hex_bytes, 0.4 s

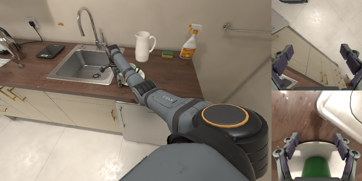R -125 564 572, 0 100 0, -41 0 91, 82. L -478 318 1, 0 100 0, -80 0 -60, 106. Camera 574, 0 76 65, 100 0 0

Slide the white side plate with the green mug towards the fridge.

78E8208037EE7F887C39F8007FF800800800800000
